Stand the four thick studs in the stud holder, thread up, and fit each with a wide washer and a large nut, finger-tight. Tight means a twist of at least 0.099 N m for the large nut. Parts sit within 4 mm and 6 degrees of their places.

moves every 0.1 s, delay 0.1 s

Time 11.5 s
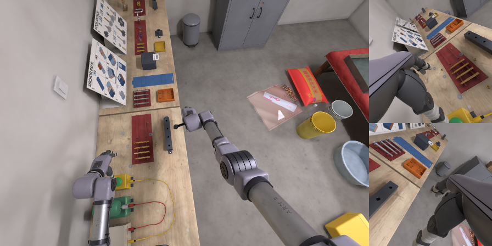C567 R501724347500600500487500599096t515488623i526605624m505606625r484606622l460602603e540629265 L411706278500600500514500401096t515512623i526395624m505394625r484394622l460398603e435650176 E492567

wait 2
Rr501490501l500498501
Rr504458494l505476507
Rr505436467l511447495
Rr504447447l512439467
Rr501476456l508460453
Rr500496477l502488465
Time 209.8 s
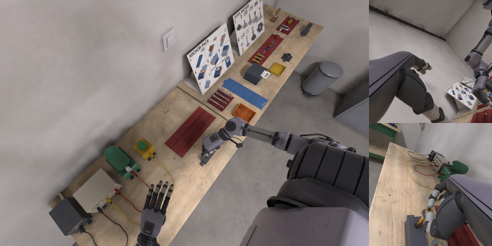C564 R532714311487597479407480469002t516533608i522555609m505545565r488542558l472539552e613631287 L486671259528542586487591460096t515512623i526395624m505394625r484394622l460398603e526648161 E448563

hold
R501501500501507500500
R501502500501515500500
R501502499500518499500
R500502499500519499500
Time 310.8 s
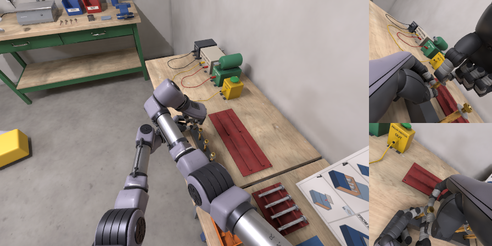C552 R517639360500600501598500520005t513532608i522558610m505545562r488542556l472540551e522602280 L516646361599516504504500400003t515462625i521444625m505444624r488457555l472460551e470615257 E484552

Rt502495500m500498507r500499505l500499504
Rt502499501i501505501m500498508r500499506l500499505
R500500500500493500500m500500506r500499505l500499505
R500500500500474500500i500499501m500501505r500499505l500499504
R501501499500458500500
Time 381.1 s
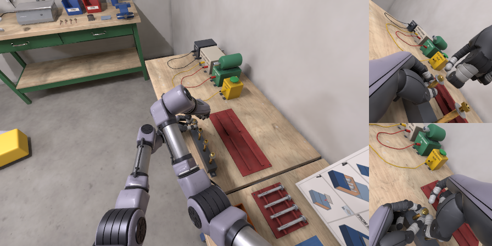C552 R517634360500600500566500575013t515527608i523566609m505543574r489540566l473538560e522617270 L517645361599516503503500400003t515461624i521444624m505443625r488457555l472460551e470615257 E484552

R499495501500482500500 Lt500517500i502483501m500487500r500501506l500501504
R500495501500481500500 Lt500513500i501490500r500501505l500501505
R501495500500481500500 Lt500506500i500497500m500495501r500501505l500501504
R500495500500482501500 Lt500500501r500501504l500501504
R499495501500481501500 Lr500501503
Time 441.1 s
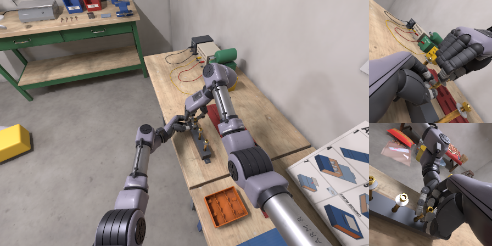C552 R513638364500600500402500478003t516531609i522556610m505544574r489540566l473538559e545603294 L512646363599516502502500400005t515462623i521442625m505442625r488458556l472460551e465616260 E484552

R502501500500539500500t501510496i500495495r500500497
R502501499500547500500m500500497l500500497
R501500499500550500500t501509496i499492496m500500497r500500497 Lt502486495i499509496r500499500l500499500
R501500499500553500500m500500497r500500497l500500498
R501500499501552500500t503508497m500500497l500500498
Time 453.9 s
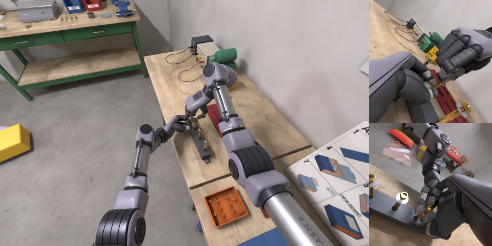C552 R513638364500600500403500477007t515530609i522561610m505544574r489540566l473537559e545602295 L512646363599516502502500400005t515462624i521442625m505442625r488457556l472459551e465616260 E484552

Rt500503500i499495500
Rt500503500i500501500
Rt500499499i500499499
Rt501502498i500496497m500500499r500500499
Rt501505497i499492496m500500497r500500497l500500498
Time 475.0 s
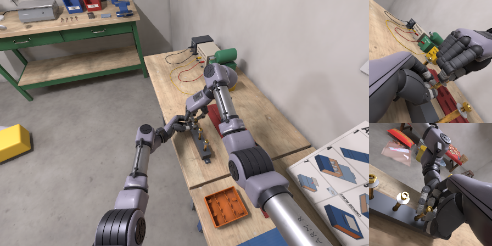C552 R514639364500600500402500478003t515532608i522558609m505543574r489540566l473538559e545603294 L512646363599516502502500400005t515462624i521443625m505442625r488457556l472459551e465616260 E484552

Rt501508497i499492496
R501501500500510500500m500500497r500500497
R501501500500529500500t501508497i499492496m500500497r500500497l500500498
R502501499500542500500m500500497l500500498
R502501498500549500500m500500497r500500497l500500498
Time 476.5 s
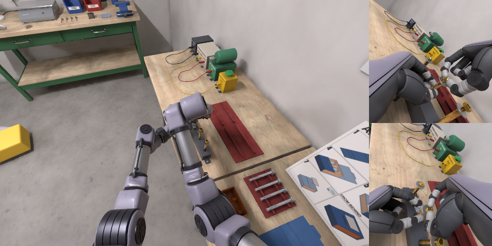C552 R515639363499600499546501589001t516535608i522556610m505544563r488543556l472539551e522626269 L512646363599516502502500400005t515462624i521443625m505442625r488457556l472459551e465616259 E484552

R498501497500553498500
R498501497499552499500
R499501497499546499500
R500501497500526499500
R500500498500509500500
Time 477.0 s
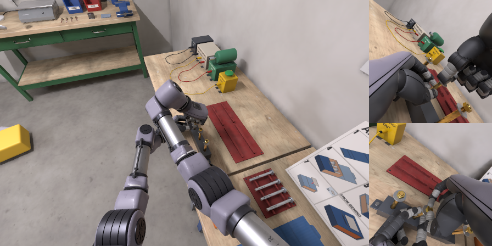C552 R515639362500600500598500518001t516534608i522556610m505545562r488543555l472540551e518606281 L512646363599516502502500400005t515463624i521443625m505443625r488457556l472459551e465616259 E484552

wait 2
Rt501505498i500494497
Rt500501499i500498499
Rt500499500i500501500
hold
Rt500499500i500501500
R500501499t500499500i500501500
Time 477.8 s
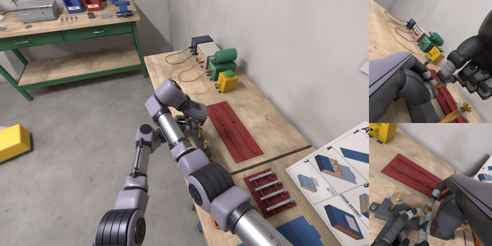C552 R515639362500600500599500515003t516533608i522558610m505545562r488543555l472540551e518603282 L512646363599516502502500400005t515463624i521443625m505443625r488457556l472459551e465616259 E484552

Rt500496500i500503499
Rt500493500i501508499m500499504r500499503l500499503
Ri501508499m500498507r500497506l501498505
Rt500498500i501505500m500499509r500497507l500498507
R500500500500495500500t500500501i500501501r500498506
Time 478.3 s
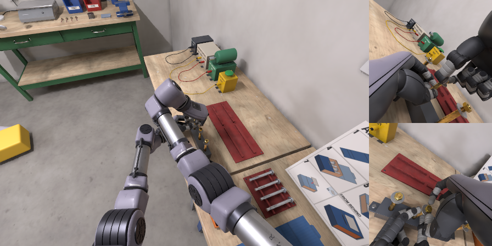C552 R515639361500600500599500515012t516527608i523565609m505543566r488542558l473538553e518603282 L512646363599516502502500400005t515463624i521443625m505443625r488457556l472459551e465616260 E484552

R500500500500476500500m500501505r500500505l500500504
R500501500500458500500i500499500
R501501499500449499500
R502500500501449499500m500500501
R502500501501449500500
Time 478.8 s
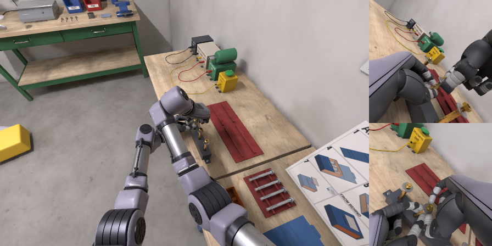C552 R514639362500600499577501564013t516527609i523566610m505544574r489540566l473538559e519618273 L512646363599516502502500400005t515462624i521443625m505442625r488457556l472459551e465616260 E484552

R502500501500448500500
R501499501500448500500
R500499502500448500500
R500500502500448500500
R500500502500448501500
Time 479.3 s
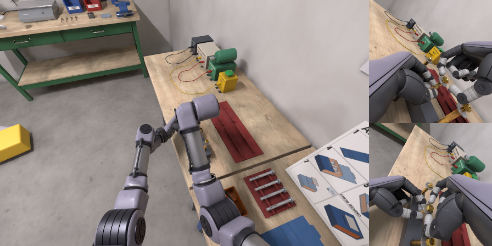C552 R515639362501600500490500600013t516527609i523566609m505544574r489540566l473538559e528629269 L512646363599516502502500400005t515462624i521443625m505442625r488457556l472459551e465616260 E484552

R500500502499449501500
R499500502499448501500
R499500502499448501500
R499500501499448501500
R499500500499449501500
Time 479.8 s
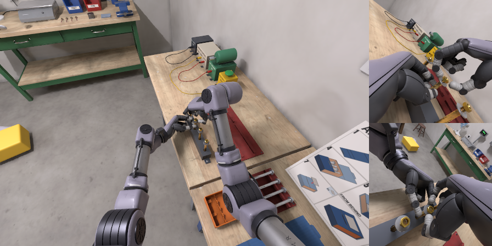C552 R514639363501600501411501546012t516527609i523566609m505544574r489540566l473538559e544623282 L512646363599516502502500400005t515462624i521443625m505442625r488457556l472459551e465616259 E484552

R499499500499453501500
R499499500499472501500
R500499499
R501501498499499500500
hold
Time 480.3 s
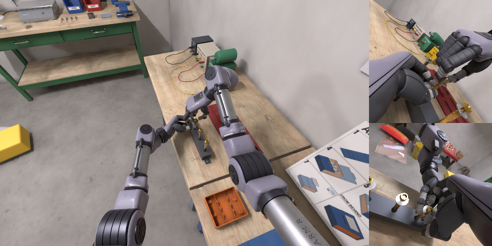C552 R514639364500600500401500485012t516527609i523566609m505544574r489540566l473538559e546606293 L512646363599516502502500400005t515462624i521443625m505442625r488457556l472459551e465616259 E484552

R500499500500500500500
hold
hold
Rt500502500i500498500
Rt500505500i500495500
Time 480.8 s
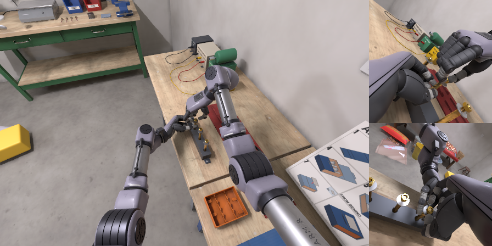C552 R514639363500600500401500484012t516527609i523566609m505544574r489540566l473538559e546606293 L512646363599516502502500400005t515462624i521443625m505442625r488457556l472459551e465616260 E484552

hold
Ri500495500
Rt500502500i500495500
Rt500502500i500495500
Rt500503500i500495500
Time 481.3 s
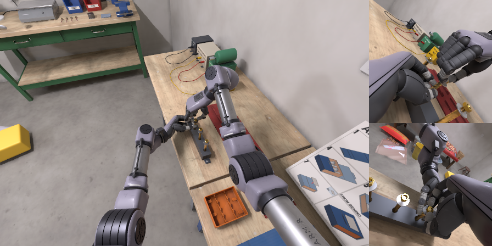C552 R514639363500600500401500485004t516532609i522558610m505544574r489540566l473538559e546606293 L512646363599516502502500400005t515462624i521443625m505442625r488457556l472459551e465616260 E484552

Rt500499499i500499499
Rt501502498i500497498m500500499r500500499l500500499
Rt501506497i500494496m500500497r500500497l500500497
R500501500500505500500t501508497i500493496
R501501500500524500500t501509497i500492496m500500497r500500497 Lt502487495i499511496m500505498
R502501499500543500500m500500497r500500497l500500498
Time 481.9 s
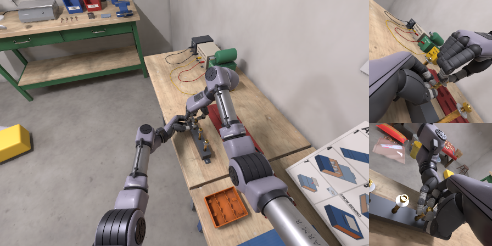C552 R514639364500600500400500492002t516533608i522556609m505544571r489540563l473538557e546607293 L512646363599516502502500400005t515462624i521443625m505442625r488457556l472459551e465616259 E484552

R502501498500551500500m500500497l500500498
R502502498500551500500m500500497r500500497l500500498
R502502498500553500500i499491495m500500497r500501497l500501498
R502502497500552499500
R502502497500551499500m500500497r500501498l500501498
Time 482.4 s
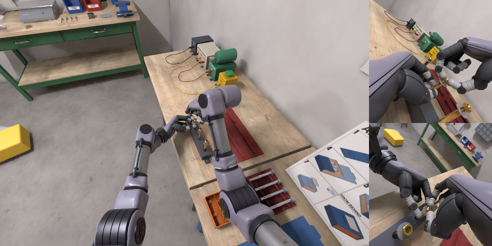C552 R514639363499600500436500577001t515534608i522557610m505544567r488541558l473538554e541627277 L512646363599516502502500400005t515462624i521443625m505442625r488457556l472459551e465616260 E484552

R502502497500551499500
R501502496499552499500m500500497r500501498l500501498
R500502496499551499500
R500502496500551498500
R499502496500552498500t501506497m500501499r500501500l500501499
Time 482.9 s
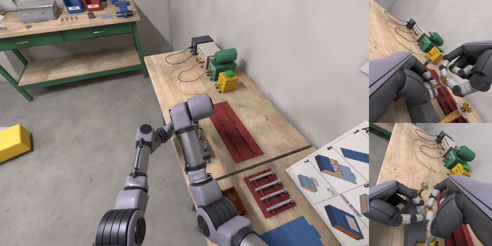C552 R515639363498600500528501596000t516535608i522557610m505544563r488542556l472539551e524627268 L512646363599516502502500400005t515462624i521443625m505442625r488457556l472459551e465616259 E484552

R499502496499553499500
R498502497499551499500
R498502497499550499500
R498502497499546499500
R500501497499530499500
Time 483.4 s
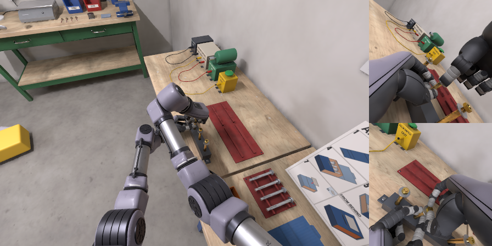C552 R514639362499600501595501532001t515535607i522557610m505545562r488543556l472540551e518611277 L512646363599516502502500400005t515463624i521443625m505443625r488457556l472459551e465616259 E484552

hold
hold
hold
Rt501504499i500492496
R499502498500500500500t500501500i500497499
Rt500499500i500501500
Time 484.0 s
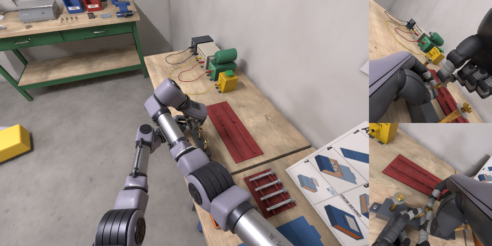C552 R514639362500600500599500515001t516535608i522557610m505545562r488543556l472540551e518602282 L512646363599516502502500400005t515463624i521444625m505443625r488457556l472459551e465616259 E484552

hold
Rt500499500i500501500
Rt500498500i500501500
R500500499t500497500i500503500
Rt500493500i501508499m500499503r500499503l500499502
Rt500495501i501508499m500499506r500499505l501498505
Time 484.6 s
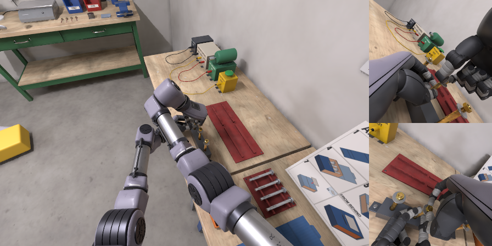C552 R514639362500600500599500515005t516532608i522560610m505545562r488543556l472540551e518602282 L512646363599516502502500400005t515463624i521443625m505443625r488457556l472459551e465616260 E484552

Ri500504500m500500507r500499505l501497506
R500500500500497500500m500500506r500499505l500498505
R501500500500480500500m500500506r500499505l500500504
R502501500499461500500i500499500r500498504l500500503
R503501498500452500500m500500503
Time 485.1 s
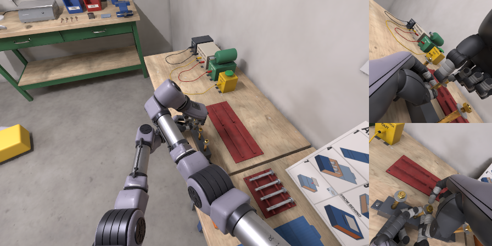C552 R514639362500600500596500527013t515527609i523566610m505544571r489541563l473537557e518607280 L512646363599516502502500400005t515463624i521443625m505443625r488457556l472459551e465616259 E484552

R502500499501450500500
R502500500500450499500
R501501501500450499500
R501501502500449500500
R501500501500449500500
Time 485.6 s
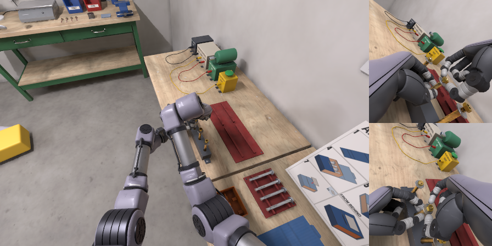C552 R515639362500600499535501594013t515527609i523566610m505544574r489540566l473537559e522626268 L512646363599516502502500400005t515462624i521443625m505442625r488457556l472459551e465616260 E484552

R500500502500449501500
R500500502500450501500
R500500502500449501500
R500500502499449501500
R499500501499450500500 Lt503487496
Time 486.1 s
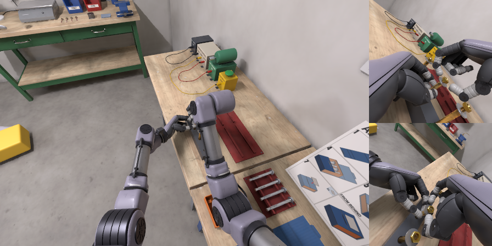C552 R514639363501600501443500582012t515527609i523566610m505544574r489540566l473537559e537629274 L512646363599516502502500400005t515462624i521443625m505442625r488457556l472459551e465616260 E484552

R499500501499450501500
R499500500499450501500
R500499500499451501500
R500499499499468501500
R500499499
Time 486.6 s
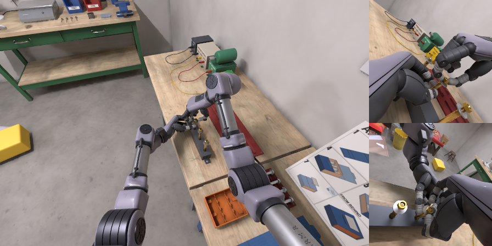C552 R514639364500600501400500502012t515527609i523566610m505544574r489540566l473537559e546612290 L512646363599516502503500400005t515462624i521443625m505442625r488457556l472459551e465616260 E484552

hold
hold
Rt500501500i500498500
Rt500504500i500495500
Ri500495500
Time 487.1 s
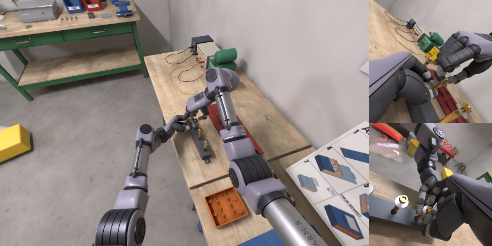C552 R514639364500600500400500492012t515527609i523565610m505544574r489540566l473537559e546609292 L512646363599516502502500400005t515462624i521443625m505442625r488457556l472459551e465616260 E484552

Rt500504500i500495500
Ri500495500
Rt500502500i500495500
Rt500503500i500494500
Rt500498500i500497500
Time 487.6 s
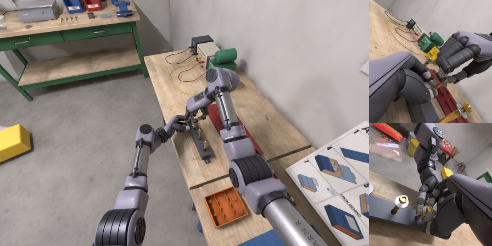C552 R514639364500600500400500492004t516532609i522558610m505544574r489540566l473537559e546609292 L512646363599516502502500400005t515462624i521443625m505442625r488457556l472459551e465616260 E484552

Rt501502498i500497498
Rt501506497i500495496m500500497r500501498l500500498
R501501499500502500500t501509496i499493495r500500497
R501501500500519499500m500500497l500500497
R502500500500539499500t501509497i499492496m500500497r500500497
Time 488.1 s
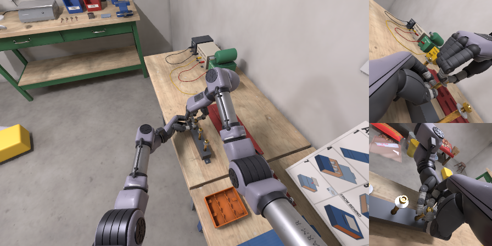C552 R514639364500600500400500493002t515533608i522555609m505544572r489540564l473537558e546610292 L512646363599516502502500400005t515462624i521443625m505442625r488457556l472459551e465616260 E484552

R502501498500549500500m500500497r500500497l500500498
R501501498500550501500t502508497m500500497l500500498
R502501499500550500500m500500497r500500497l500500498
R502501499500551500500
R502501498500550499500i499491495m500500497r500501497l500501498
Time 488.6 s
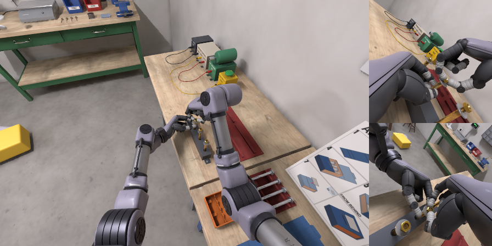C552 R515639364500600500430500571001t514534608i522555610m505544568r489540560l473537555e541627277 L512646363599516502502500400005t515462624i521443625m505442625r488457556l472459551e465616260 E484552

R502501497500550499500
R502502497500550499500t503507497m500500497l500501498
R501501497499551499500m500501498r500501499l500501498
R501501497499549498500
R501501497499550498500
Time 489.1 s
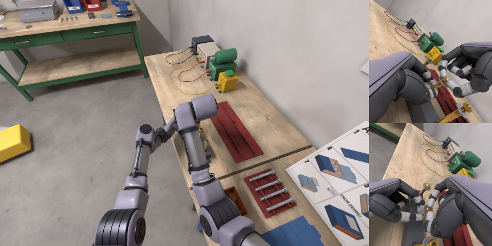C552 R515639363498600500518501598001t515534608i522556610m505544564r488541557l473539552e525628268 L512646363599516502502500400005t515462624i521443625m505442625r488457556l472459551e465616259 E484552

R500501497500551499500r500501499l500501499
R500501497500551499500
R499501497499551499500
R499501497499548499500
R500500498499532499500
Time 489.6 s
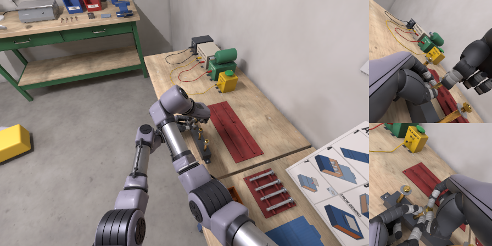C552 R515639362499600500591501543001t515534608i522556610m505545563r488543556l472540551e518612277 L512646363599516502502500400005t515462624i521443625m505442625r488457556l472459551e465616259 E484552

R501500498500512500500
R501500498500502500500
hold
hold
Rt501506498i500493496
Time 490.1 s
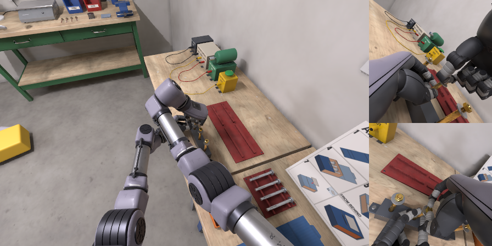C552 R515639362500600500599500514002t516533608i522555610m505545563r488543556l472540551e518602282 L512646363599516502502500400005t515462624i521443625m505443625r488457556l472459551e465616259 E484552

Rt500502499i500497498
Rt500499500i500501500
hold
R500501499t500499500i500501500
Rt500499500i500501500
Rt500497500i500502500
Rt500493500i501508499m500499503r500499502l500499502
Rt500494500i501510499m500499506r500499505l500499504
Rt500497500i501506499r500499506l500499505
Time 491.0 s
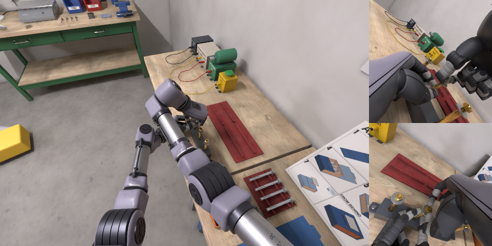C552 R515639362500600500599500515008t516529608i522560610m505545564r488542556l472540551e518603282 L512646363599516502502500400005t515462624i521443625m505443625r488457556l472459551e465616260 E484552

R500500500500497500500t500501500i500502500m500500506r500499505l500499505
R500500500500481501500m500500505r500499505l500499504
R500500500500462501500m500500505r500499504l500499504 Lt501487496i499510496
R501501499500452500500
R502500500501449499500r500500502
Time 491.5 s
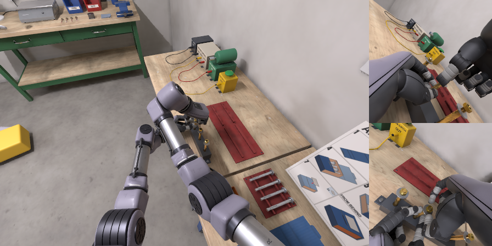C552 R515639362499600499590501543013t516527608i523566609m505544573r489540564l473538558e518612277 L512646363599516502502500400005t515462624i521443625m505443625r488457556l472459551e465616259 E484552

R502500501501449499500
R502500501500449500500
R502500501500448500500
R501500501501447500500
R500501501500447500500
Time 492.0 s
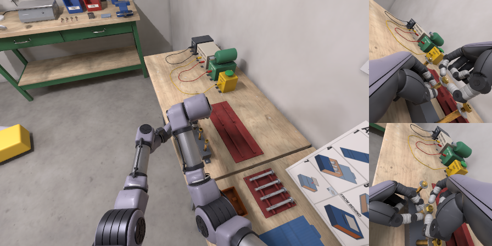C552 R515639363500600499516501599012t516528608i523566609m505544574r489540566l473538559e525628268 L512646363599516502502500400004t515462624i521443625m505442625r488457556l472459551e465616260 E484552

R500501502500448500500
R500500502500449501500
R500499501499447501500
R500500501498447501500
R499499501499447501500
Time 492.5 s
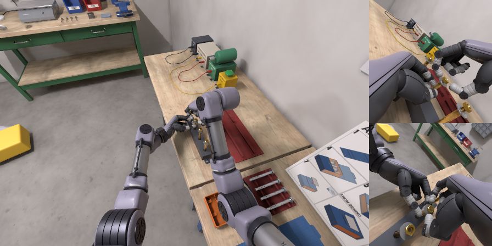C552 R515639363501600501426500568012t516528608i523566609m505544574r489540566l473538560e541627278 L512646363599516502503500400004t515462624i521443625m505442625r488457556l472459551e465616260 E484552

R499499500499447501500
R499499500499449501500
R499499500499466501500
R500499499499487500500
hold
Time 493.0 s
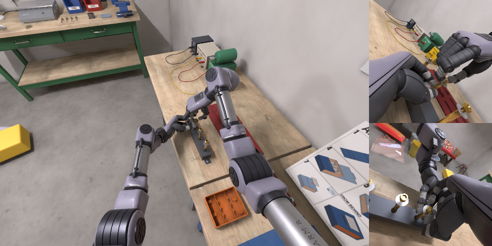C552 R514639364500600501401500485012t516528608i523566609m505544574r489540566l473538560e546607293 L512646363599516502502500400004t515462624i521443625m505443625r488457556l472459551e465616259 E484552

hold
Ri500499500
Rt500504500i500496500
Ri500495500
Rt500504500i500495500
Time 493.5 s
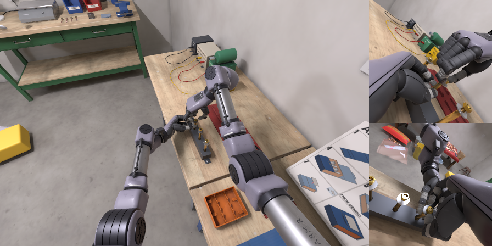C552 R514639364500600500401500483011t516528608i523565609m505544574r489540566l473538560e546606293 L512646363599516502502500400004t515462624i521443625m505442625r488457556l472459551e465616260 E484552

Ri500495500
Rt500502500i500495500
Rt500502500i500495500
Rt500503500i500495500
Rt500500499i500499499
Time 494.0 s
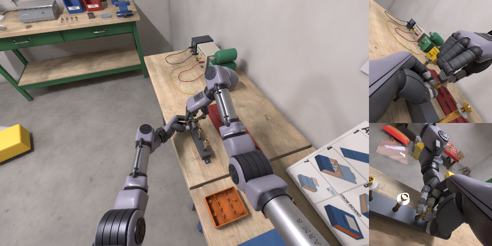C552 R514639364500600500401500484003t516532608i522557610m505544574r489540566l473538560e546606293 L512646363599516502502500400004t515462624i521443625m505442625r488457556l472459551e465616260 E484552

Rt501503498i500496497m500500498r500500498l500500499
Rt501506496i500494495m500500497r500500497l500500497
Rt501507497i499493496m500500497
R501500499500501500500t501508497i499492496m500500497r500500497
R501500500500517500500m500500497r500500497l500500498
R502500500500538500500m500500497l500500498
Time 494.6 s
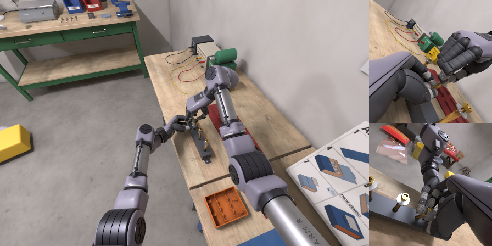C552 R514639364500600500401500487002t515533608i522556610m505544570r489540563l473538557e546606293 L512646363599516502502500400004t515462624i521443625m505442625r488457556l472459551e465616260 E484552

R502501498500550500500i499491495m500500497r500500497l500500498
R502501498500553500500m500500497l500500498
R502501499500552500500
R503501498500552500500m500500497r500501497l500501498
R502501497500551500500
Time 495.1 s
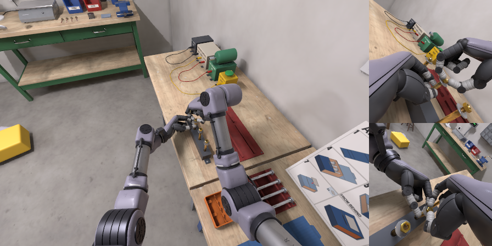C552 R515639364500600500431500572001t515534608i522557610m505544566r489540559l473538554e542626279 L512646363599516502502500400004t515462624i521443625m505442625r488457556l472459551e465616260 E484552

R502502497500553499500
R502502496500552498500m500501498r500501499l500501499
R502502496499552498500
R502502496499552499500
R501503496500551499500t501506498r500501499l500501499
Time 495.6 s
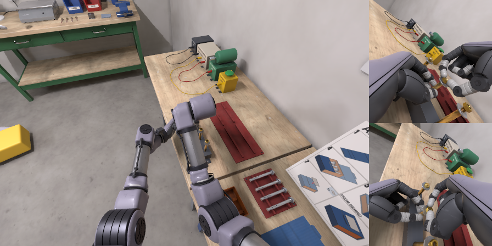C552 R515639363499600499522501598001t516535607i522557610m505545563r488542556l472539552e525628268 L512646363599516502502500400004t515462624i521443625m505443625r488457556l472459551e465616259 E484552

R501503496500552498500 Lt503487495m500504498
R500502496499553498500
R500502497499551499500
R500502498499550499500
R500502498499536499500
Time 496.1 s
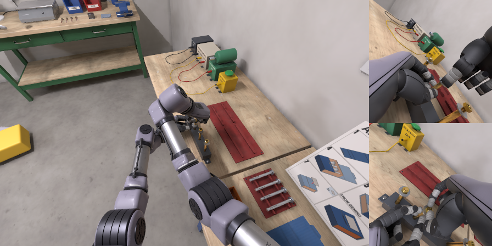C552 R515639362499600501593501536001t516535607i522557610m505545563r488543555l472540551e518613276 L512646363599516502502500400004t515462624i521443625m505443625r488457556l472459551e465616259 E484552

R501502498
hold
R501502498499500500500
R501502498
Rt500506498
